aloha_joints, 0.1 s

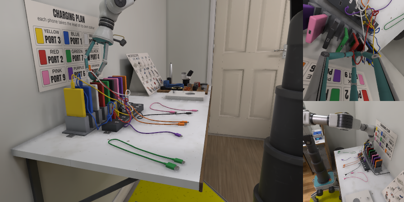R joints 91 34 -120 86 97 -41 -44, 681 -129 183, 17 29 -94, -8 96 28, 0, tips 0 -7 193, 3 4 199, -3 4 200. Torso joints 512. Base. Camera 214 562 286, 30 -92 -25, -95 -30 -2
[1.594, 0.595, -2.096, 1.508, 1.691, -0.718, -0.775, 0.00, 0.000, -0.007, 0.193, 0.003, 0.004, 0.199, -0.003, 0.004, 0.200, 0.512, 0.000, 0.000, 0.000]

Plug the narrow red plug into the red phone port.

[1.607, 0.594, -2.109, 1.516, 1.700, -0.715, -0.772, 0.39, 0.000, 0.021, 0.182, -0.043, -0.025, 0.165, 0.044, -0.025, 0.165, 0.513, 0.000, 0.000, 0.000]
